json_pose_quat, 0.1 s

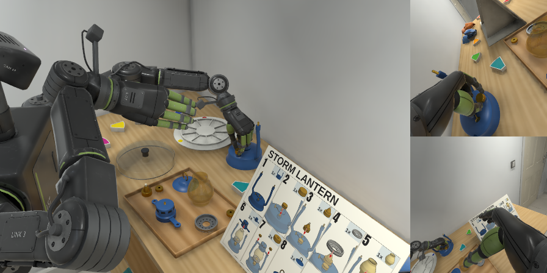R 378 -6 452, 34 73 -60, 91 -41 2, 96, tips 15 -12 123, 21 106 124, 4 106 125, -13 107 122, -28 104 102. L 587 384 69, 0 0 -100, -66 75 0, 6, tips 6 -32 124, 24 -62 125, 7 -44 73, -9 -40 65, -21 -40 59. Base. Camera 414 -817 870, 5 85 -53, 100 -7 -2
{"right": {"position": [0.378, -0.006, 0.452], "rotation": [0.237, -0.749, -0.489, -0.380], "gripper": 0.096, "thumb": [0.015, -0.012, 0.123], "index": [0.021, 0.106, 0.124], "middle": [0.004, 0.106, 0.125], "ring": [-0.013, 0.107, 0.122], "little": [-0.028, 0.104, 0.102]}, "left": {"position": [0.587, 0.384, 0.069], "rotation": [0.002, 0.352, -0.936, 0.001], "gripper": 0.006, "thumb": [0.006, -0.032, 0.124], "index": [0.024, -0.062, 0.125], "middle": [0.007, -0.044, 0.073], "ring": [-0.009, -0.040, 0.065], "little": [-0.021, -0.040, 0.059]}, "base": [0.000, 0.000, 0.000]}

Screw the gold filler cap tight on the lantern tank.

{"right": {"rotation": [0.238, -0.749, -0.488, -0.380]}, "left": {"position": [0.587, 0.384, 0.068], "rotation": [0.002, 0.351, -0.936, 0.001], "gripper": 0.000, "thumb": [0.003, -0.040, 0.123], "index": [0.027, -0.055, 0.124], "little": [-0.020, -0.040, 0.058]}}
